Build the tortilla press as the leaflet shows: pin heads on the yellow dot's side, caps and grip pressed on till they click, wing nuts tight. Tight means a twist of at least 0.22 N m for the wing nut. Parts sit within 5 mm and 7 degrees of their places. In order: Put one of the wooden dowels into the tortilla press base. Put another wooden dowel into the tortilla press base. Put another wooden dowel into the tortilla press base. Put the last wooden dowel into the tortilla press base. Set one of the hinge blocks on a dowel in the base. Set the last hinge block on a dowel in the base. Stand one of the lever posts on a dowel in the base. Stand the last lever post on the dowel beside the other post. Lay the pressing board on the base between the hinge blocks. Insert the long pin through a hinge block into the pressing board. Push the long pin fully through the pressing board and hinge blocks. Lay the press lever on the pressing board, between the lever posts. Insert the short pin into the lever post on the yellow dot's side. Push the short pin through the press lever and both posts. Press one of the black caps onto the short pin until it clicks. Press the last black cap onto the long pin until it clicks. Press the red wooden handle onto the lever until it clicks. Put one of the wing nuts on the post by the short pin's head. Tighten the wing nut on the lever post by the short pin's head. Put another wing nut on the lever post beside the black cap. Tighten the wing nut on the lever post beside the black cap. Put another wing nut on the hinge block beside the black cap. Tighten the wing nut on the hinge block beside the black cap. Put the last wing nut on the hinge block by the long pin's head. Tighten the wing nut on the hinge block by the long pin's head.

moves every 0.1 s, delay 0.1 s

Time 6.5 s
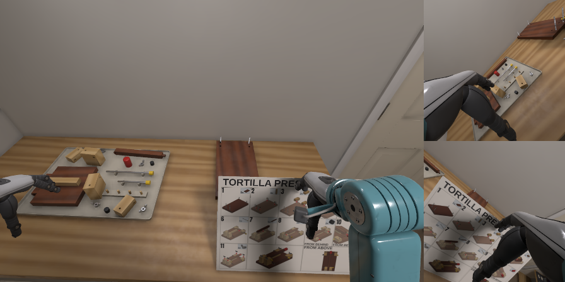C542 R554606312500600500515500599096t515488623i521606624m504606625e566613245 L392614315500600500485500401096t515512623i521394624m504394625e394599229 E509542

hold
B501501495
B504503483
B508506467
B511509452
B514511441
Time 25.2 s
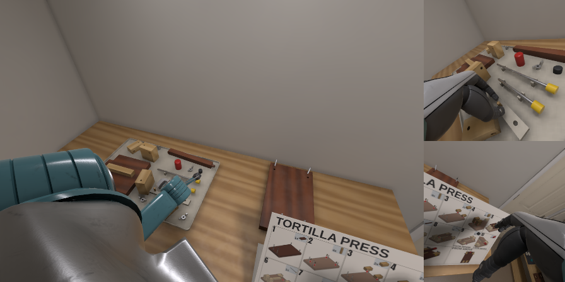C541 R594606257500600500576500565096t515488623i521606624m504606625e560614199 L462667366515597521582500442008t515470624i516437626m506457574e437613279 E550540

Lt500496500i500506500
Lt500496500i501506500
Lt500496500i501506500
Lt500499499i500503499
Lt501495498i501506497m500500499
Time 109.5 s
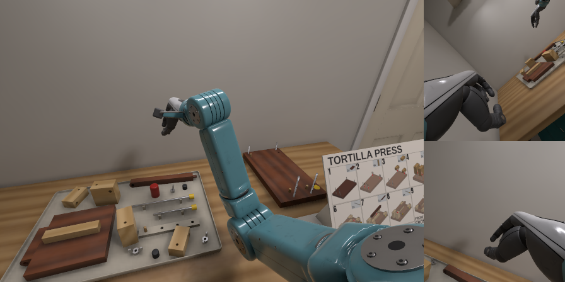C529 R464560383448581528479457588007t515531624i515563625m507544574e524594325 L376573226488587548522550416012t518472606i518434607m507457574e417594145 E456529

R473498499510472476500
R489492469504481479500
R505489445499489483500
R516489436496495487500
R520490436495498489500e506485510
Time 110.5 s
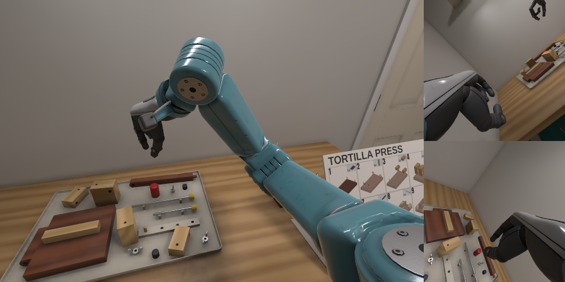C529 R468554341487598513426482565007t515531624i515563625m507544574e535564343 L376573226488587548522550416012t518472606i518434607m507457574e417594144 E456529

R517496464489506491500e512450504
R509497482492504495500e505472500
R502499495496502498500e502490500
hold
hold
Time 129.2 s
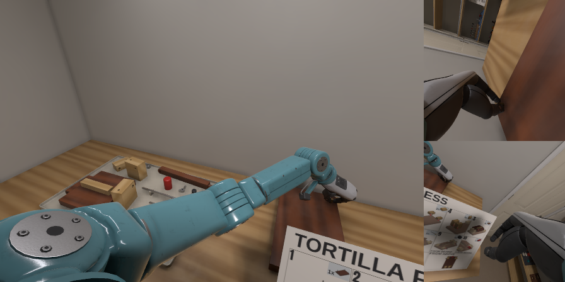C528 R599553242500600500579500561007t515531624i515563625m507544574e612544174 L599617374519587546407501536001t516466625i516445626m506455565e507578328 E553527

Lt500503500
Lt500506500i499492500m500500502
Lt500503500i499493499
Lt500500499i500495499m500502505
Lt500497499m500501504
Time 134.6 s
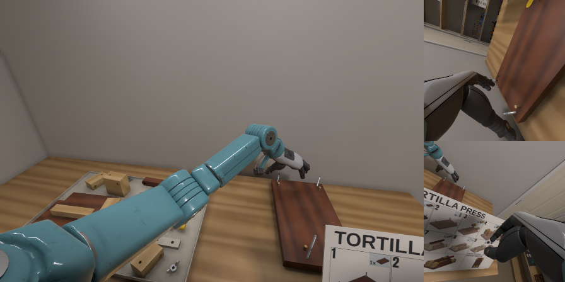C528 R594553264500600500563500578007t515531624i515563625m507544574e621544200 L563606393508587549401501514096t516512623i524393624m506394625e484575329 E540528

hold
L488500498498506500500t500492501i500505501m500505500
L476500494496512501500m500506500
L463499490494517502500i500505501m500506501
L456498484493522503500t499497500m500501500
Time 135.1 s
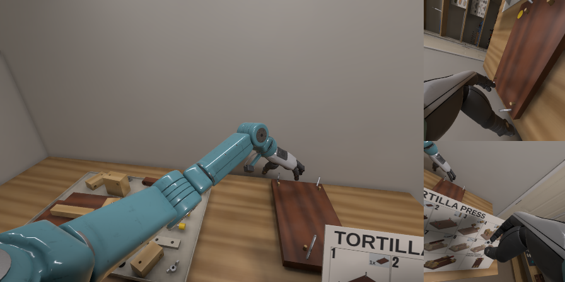C528 R594553264500600500563500578007t515531624i515563625m507544574e621544200 L557606391513589545403501525091t516505624i524399625m506399625e480576330 E540528

L448497478491526504500t500494501i500504501m500503500
L444497474490529505500t500499500i499500500m501500500
L442497471491530506500t500502500i500502500m500502500
L443498469492530507500
L444498467492531509500
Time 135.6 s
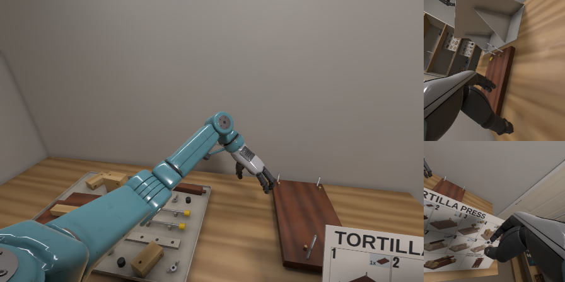C528 R594553264500600500563500578007t515531624i515563625m507544574e621544200 L530605377522595523426501567086t515503624i523402626m506401625e463578333 E540528

L445498466493531509500e469490506
L446498465494531510500e461483507
L445499465495530511500e458479506
L446499463495530511500e460477504
L448500462496530511500e461475502
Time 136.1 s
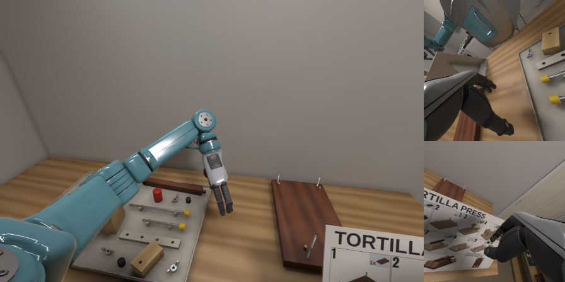C528 R594553264500600500563500578007t515531624i515563625m507544574e621544200 L502604359512599505471499596086t515504624i524403626m506402625e445573336 E540528

L448501461498530511500e462474499
L449502460499530511500e465473497
L449503459500530511500e468471495
L451505459501530511500e470478492
L456508462501527510500e476488491
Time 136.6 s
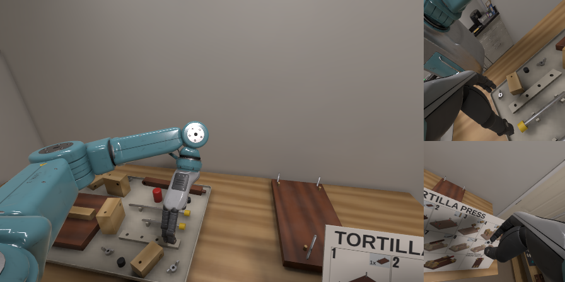C528 R594553264500600500563500578007t515531624i515563625m507544574e621544200 L475605338494600503524498597086t515504624i524403626m506402625e425559335 E540528

L464511468501523508500
L476516478501516506500
L488518488501509504500
L496513496500504502500
L499505499
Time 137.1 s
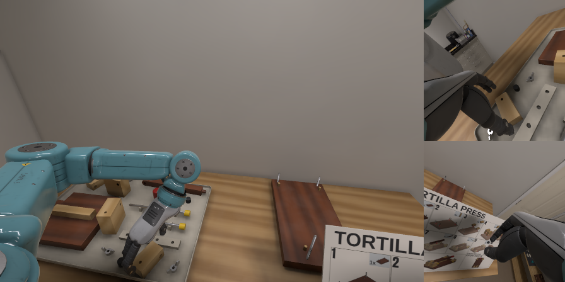C528 R594553264500600500563500578007t515531624i515563625m507544574e621544200 L461612326485598509552500585086t515504624i524403626m506402625e417557331 E540528

hold
hold
L499505500
L498510500500501500500
L497512500
L498512501
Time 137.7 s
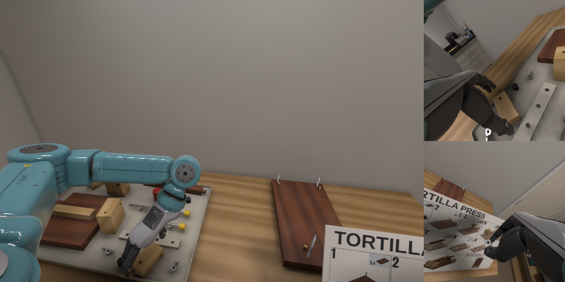C528 R594553264500600500563500578007t515531624i515563625m507544574e621544200 L461615326485598509553501585086t515504624i524403626m506402625e417558331 E540528

L499511501
L499510501
L499508501
L499505501t500497500i500501500m500503500
Lt500495500i500503500m500505500
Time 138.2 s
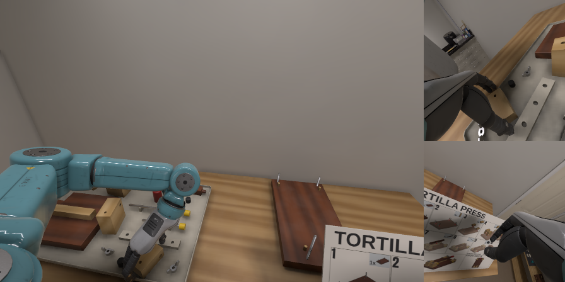C528 R594553264500600500563500578007t515531624i515563625m507544574e621544200 L460620327485598509553501585086t515504624i524403626m506402625e417560331 E540528

Lt500495500m500505500
Lt500495500i500503500m500505500
Lt500496500i500503500m500505500
Lt500496500i500503500m500505500
Lt500496500i500503500m500505500
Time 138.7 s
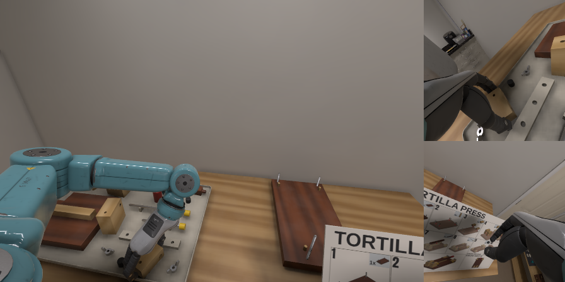C528 R594553264500600500563500578007t515531624i515563625m507544574e621544200 L460621327485598509553501585073t515497624i524407626m506410625e417560330 E540528

Lt500496500i500503500m500505500
Lt500501500i500503500m501500500
Li500503500m500499500
Li500503500
L500496500i500503500
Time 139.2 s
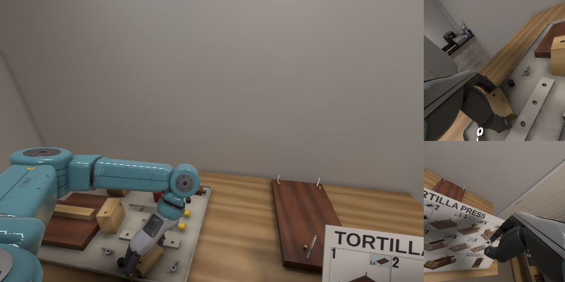C528 R594553264500600500563500578007t515531624i515563625m507544574e621544200 L460621327485598509553501585069t515496624i524412626m507412625e417560330 E540528

L500491500t500499500i500499500
L500483500t500491500i500501500m500504500
L500479500t500483500i500505500m500508499
L500486500t501479499i499510500m500511499
L500495500t501482497i499511499m500511498
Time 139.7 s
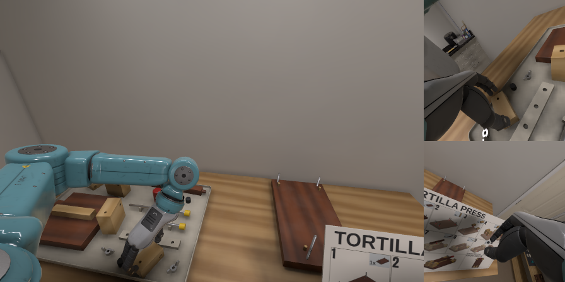C528 R594553264500600500563500578007t515531624i515563625m507544574e621544200 L460614327485598509553500585058t515488625i524415626m506416625e416558330 E540528

Lt499503500i500501500m500502501
L500500500t499503501i501503500m500503501
Lt499501501i501505500m500503501
Lt500497500i500505500m500505500
Lt500496500i500506500m500505500
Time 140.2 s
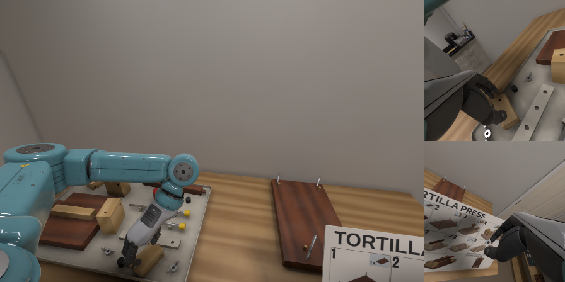C528 R594553264500600500563500578007t515531624i515563625m507544574e621544200 L460613327485598509553501585039t515479624i524425626m506425625e416558330 E540528

Lt500497500i500505500m500505500
Lt500497500i500506500m500505500
Lt500497500i500506500m500505500
Lt500496500i500506500m500505500
Lt500496500i500506500m500505500
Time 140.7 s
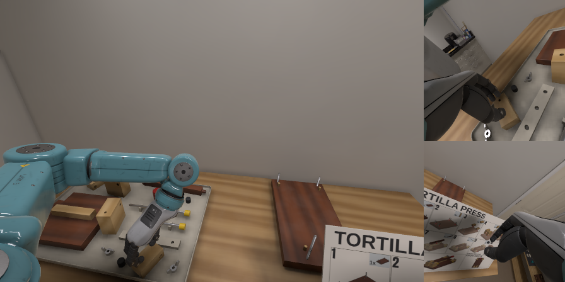C528 R594553264500600500563500578007t515531624i515563625m507544574e621544200 L460613327485598509553501585025t515474624i524433626m506433625e416558330 E540528

Lt500496500i500506500m500505500
Lt500496500i500506500m500505500
Lt500496500i500506500m500505500
Lt500496500i500506500m500505500
Lt500496500i500506500m500505500
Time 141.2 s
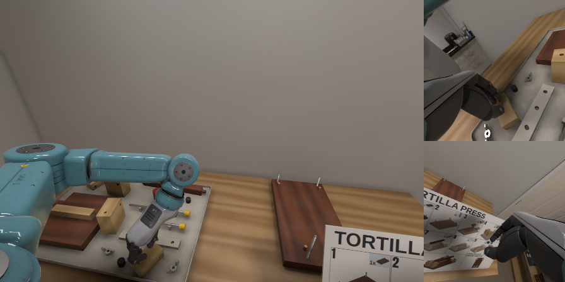C528 R594553264500600500563500578007t515531624i515563625m507544574e621544200 L460613327485598509553501585011t516468624i524443626m506441625e416558330 E540528

Lt500496500i500505499m500505500
Lt499499500i500501499m501500500
L501493500501501500500t499506500i500488500m500491500
L502484499501502500500t500512500i501480501m500485500
L502490498500502500500t500516500i500483500m500482500
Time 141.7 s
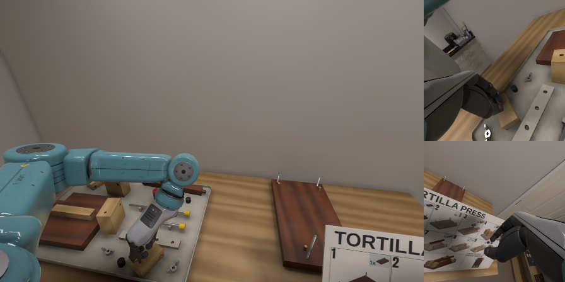C528 R594553264500600500563500578007t515531624i515563625m507544574e621544200 L460612327485598509554500584006t515465624i524446625m507443625e416558330 E540528

L502507498t500517500i500482500m500482500
L502513499t500518500i499482500m500482500e504501502
Lt500518500i500481500m500483500
Lt500518500i500482500m500483500
L500500499t500513500m500488500
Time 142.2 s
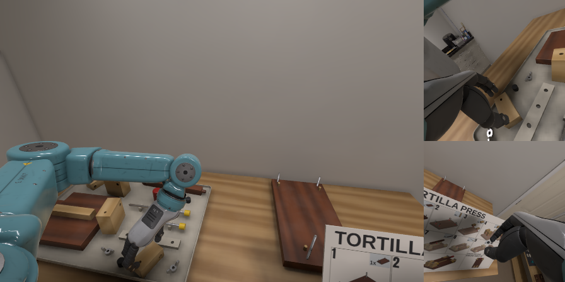C528 R594553264500600500563500578007t515531624i515563625m507544574e621544200 L461612326485598510555500583062t515491625i524414626m506415625e417557331 E540528

hold
hold
L499505501
L499510501
L498512502
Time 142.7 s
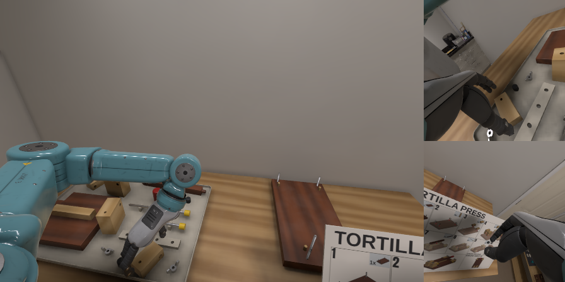C528 R594553264500600500563500578007t515531624i515563625m507544574e621544200 L461613326485598510555500583086t515504625i524403626m506403625e417557331 E540528

L498512501
L498512501
L499510501500501499500
L499507501
L499505501t500498500i500501500m500502500
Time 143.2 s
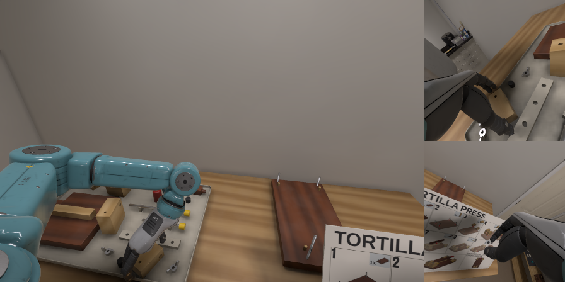C528 R594553264500600500563500578007t515531624i515563625m507544574e621544200 L460619327486599509556500583086t515504625i524403626m506403625e417559331 E540528

Lt500496500i500503500m500505500
hold
Lt500497500i500502500m500505500
Lt500497500i500502500m500505500
Lt500497500m500505500
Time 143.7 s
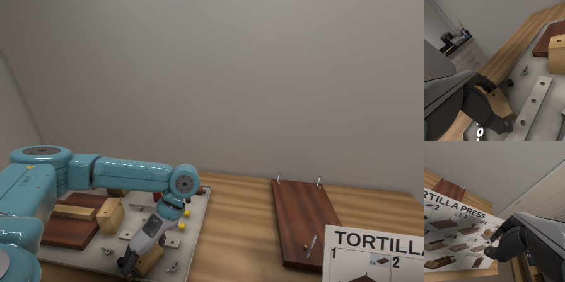C528 R594553264500600500563500578007t515531624i515563625m507544574e621544200 L460620327486599510556500583078t515500625i524406626m506408625e417559331 E540528

Lt500497500i500502500m500505500
Lt500497500i500502500m500505500
Lt500497500i500502500m500505500
Lt500502500i500502500m500500499
Li500502500m500499500
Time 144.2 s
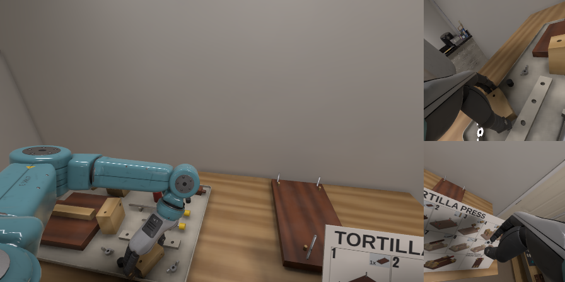C528 R594553264500600500563500578007t515531624i515563625m507544574e621544200 L460620327486599510556500583070t515497625i524409626m506414626e417559331 E540528

Li500502500
Li500502499
L500496500t500501500i500502500
L500491500i500504500
L500483500i500505500
L500480500t500501500
L500486500i500504500
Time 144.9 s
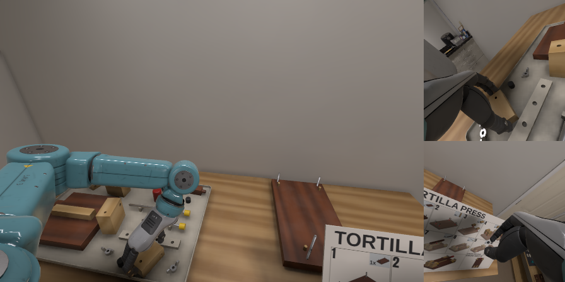C528 R594553264500600500563500578007t515531624i515563625m507544574e621544200 L460617327486599510556500583070t515499625i524415626m506413626e416558331 E540528

L500495500t500501500i500505500
L500499500t500501500i500505500
Li500505500
Lt500501500i500505500
Li500505500
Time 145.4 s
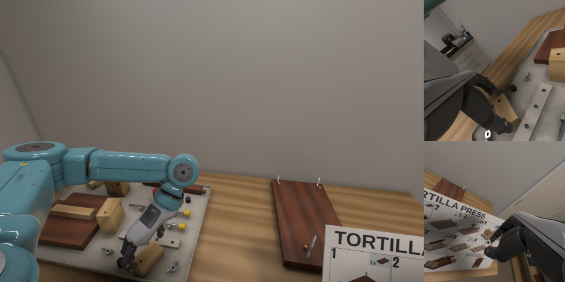C528 R594553264500600500563500578007t515531624i515563625m507544574e621544200 L460613327486599510556500583068t515501625i524422626m506413626e416557331 E540528

Lt500501500i500506500
Li500506500
Lt500501500i500506500
Li500506500
Li500506500
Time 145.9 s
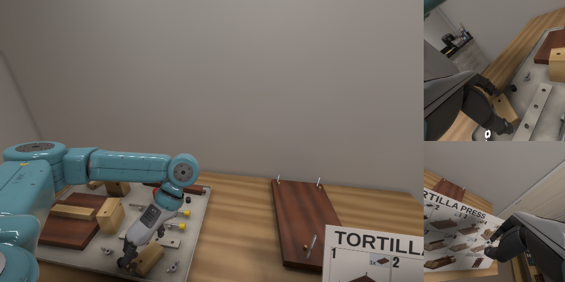C528 R594553264500600500563500578007t515531624i515563625m507544574e621544200 L460613327486599510556500583065t515502625i524431626m506413626e416557331 E540528

Lt500501500i500506500
Li500506500
Li500506500
Li500506500
Lt501501500i500506500
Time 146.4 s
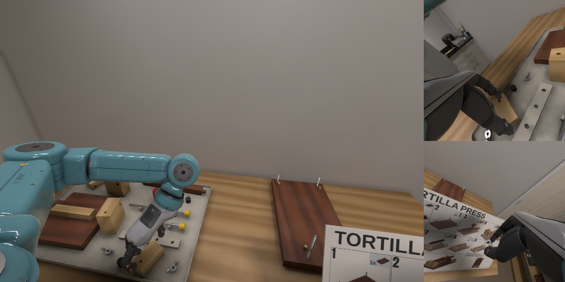C528 R594553264500600500563500578007t515531624i515563625m507544574e621544200 L460613327486599510556500583062t515504625i524441626m506413626e416557331 E540528

Li500507500
Lt500497501i499502499m500502500
Lt500488501i498505497m500506499
Lt500496500i500502500m500505500
Lm500505500
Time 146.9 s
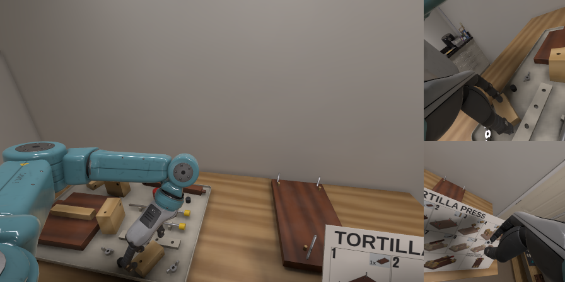C528 R594553264500600500563500578007t515531624i515563625m507544574e621544200 L460613327486599510556500583053t515500625i523449625m506416625e416557331 E540528

Lt500501499m500505500
Lt500498499m500505500
Lt500497500m500505500
Lt500495500m500505500
Lt500494500m500505500
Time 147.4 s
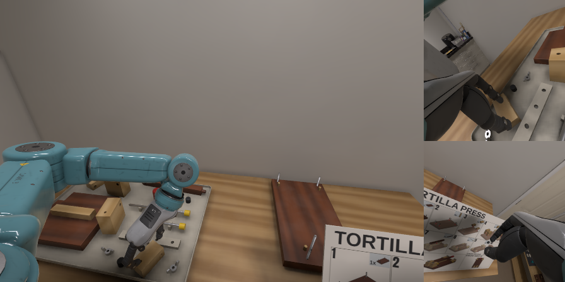C528 R594553264500600500563500578007t515531624i515563625m507544574e621544200 L460613327486599510556500583044t515497624i524450625m506424625e416557331 E540528

Lt500494500m500505500
Lt500493500m500505500
Lt500492500m500505500
Lt500491500m500505500
Lt500492500m500505500
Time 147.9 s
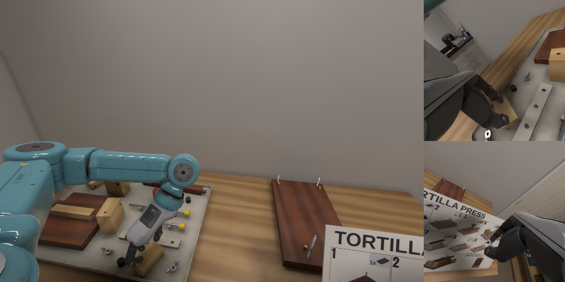C528 R594553264500600500563500578007t515531624i515563625m507544574e621544200 L460613327486599510556500583031t515487625i523451625m506432625e416557331 E540528

Lt500492500m500505500
Lt500492500m500505500
Lt500493500m500505500
Lt500493500m500505500
Lt500493500m500505500
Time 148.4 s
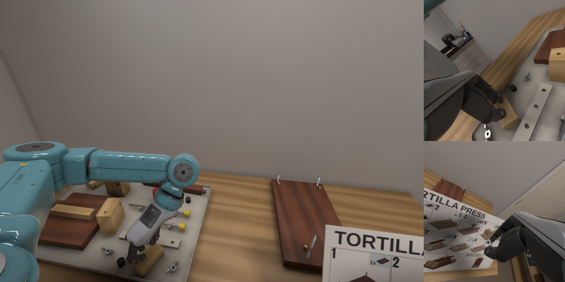C528 R594553264500600500563500578007t515531624i515563625m507544574e621544200 L460613327486599510556500583015t515475625i523451625m506440625e416557331 E540528

Lt500493500m500505500
Lt500493500m500505500
L501497500t500499500i500488500m500494500
L503491499500499500500t500507500i501483501m500487500
L504489499t500514500i501481501m500482500
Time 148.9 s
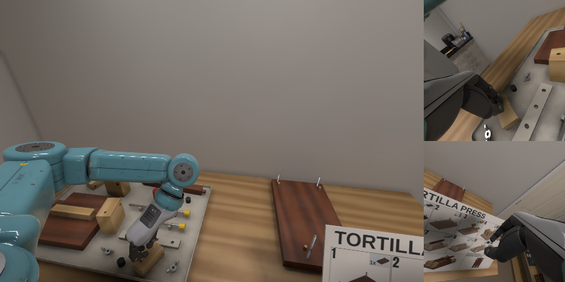C528 R594553264500600500563500578007t515531624i515563625m507544574e621544200 L460613327486599510556500583004t516465625i524448626m506445625e416557331 E540528

L503498499t500517500i500481500m500482500
L502505499t500518500i500481499m500482500
Lt500518500i500481499m500483500
L500502500t500518499i500482499m500483499
L500501500i500488500m500488500
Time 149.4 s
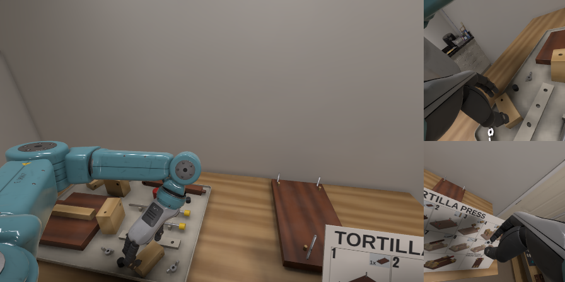C528 R594553264500600500563500578007t515531624i515563625m507544574e621544200 L461611326486599510555500583058t515489625i524417626m506416626e417557331 E540528

Lt500507500m500493500
Lt500503500
hold
L498504501
L496509503
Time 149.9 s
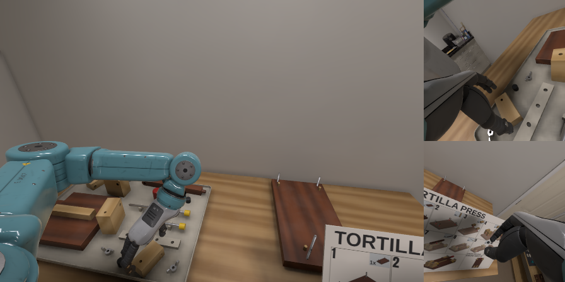C528 R594553264500600500563500578007t515531624i515563625m507544574e621544200 L461612326486599510555500583083t515502624i524405626m506404625e417557331 E540528

L496512503
L499512501
L500511500
L500510500
L500508500
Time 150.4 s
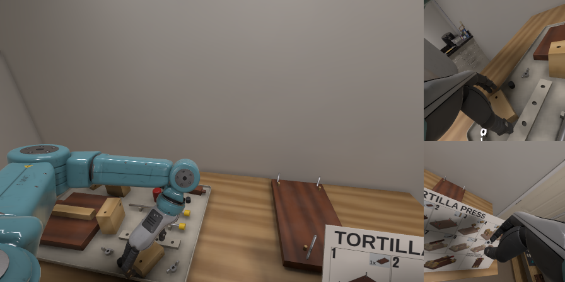C528 R594553264500600500563500578007t515531624i515563625m507544574e621544200 L460618327486599509555500583083t515502624i524405626m506404625e416559331 E540528

L500505500t500498500m500501500
L500503500t500495500i500503500m500505500
Lt500495500
Lt500495500i500503500m500505500
Lt500495500i500503500m500505500
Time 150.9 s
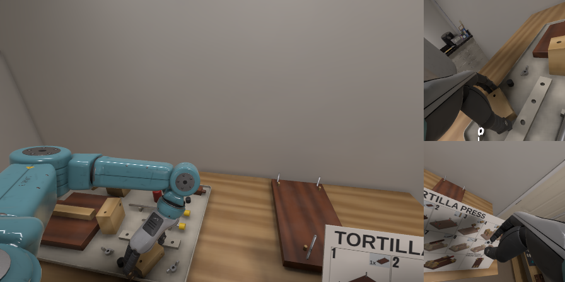C528 R594553264500600500563500578007t515531624i515563625m507544574e621544200 L460620327486599510555500583074t516497624i524407626m506409625e417559331 E540528

Lt500495500i500503500m500505500
Lt500495500i500503500m500505500
Lt500501500i500503500m500500499
Li500503500m500499500
Li500503500
Lt500497500i500499500m500501500
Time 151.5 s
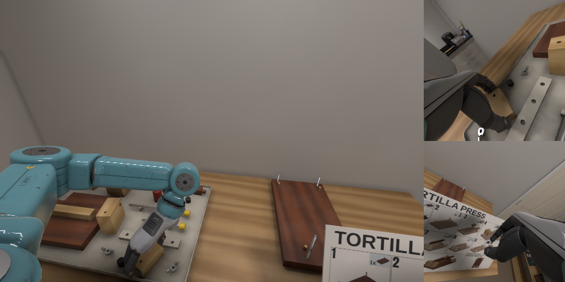C528 R594553264500600500563500578007t515531624i515563625m507544574e621544200 L460620327486599509555500583069t516495624i524412626m506411625e417559331 E540528

Lt500489500i499502500m500505500
Lt500481499i499507500m500509499
Lt501480499i499510500m500510499
Lm500510499
Lt501480498i499511499m500512498
L500499500
L500496500
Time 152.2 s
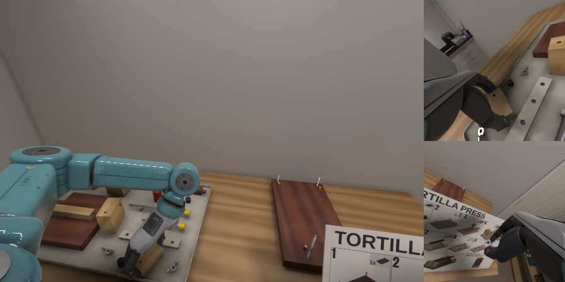C528 R594553264500600500563500578007t515531624i515563625m507544574e621544200 L460620327486599509555500583065t515492624i524413626m506413625e417559331 E540528

L500493500
L500490500
L500487500
L500485500
L500487500
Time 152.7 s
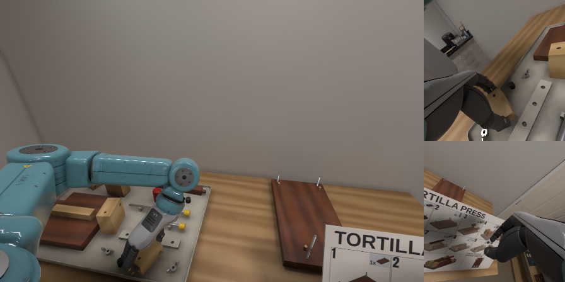C528 R594553264500600500563500578007t515531624i515563625m507544574e621544200 L460616327486599510555500583065t515493624i524413625m506413625e416558331 E540528

L500492500500500501500
hold
hold
hold
L510498502500490500500
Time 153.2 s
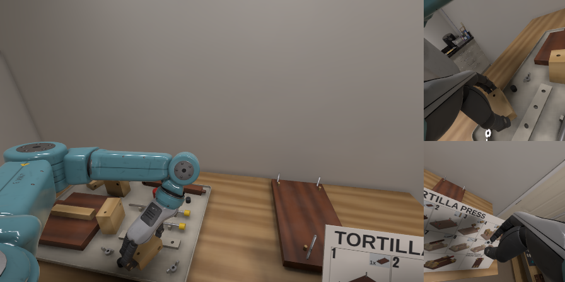C528 R594553264500600500563500578007t515531624i515563625m507544574e621544200 L460612327485598510555500583065t515493624i524413625m506413625e416557331 E540528

L522495506500480500500
L533493512500471499500
L539491517500465499500e519499509
L543490521500460500500
L545490524500457500500
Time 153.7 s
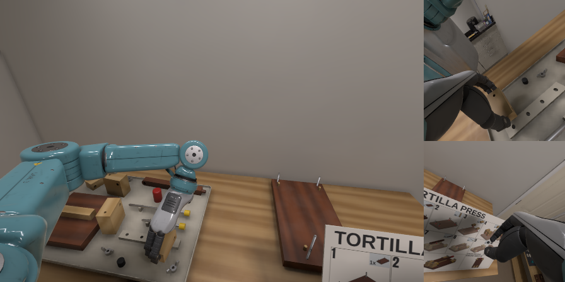C528 R594553264500600500563500578007t515531624i515563625m507544574e621544200 L472609332483599503520500598065t515493624i524413625m506413625e423558334 E540528

L545490526500457499500
L544490527501457499500
L543490528501457499500
L543491529501456499500
L543491529501456499500e508495503
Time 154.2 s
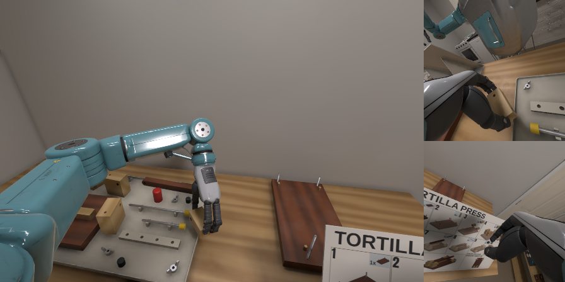C528 R594553264500600500563500578007t515531624i515563625m507544574e621544200 L495604345485598490446500584065t515493624i524413625m506413625e432559337 E540528

L543492529501457500500e508494503
L542492530502457500500
L542493531502456500500
L541493532501456499500
L541493531501456499500
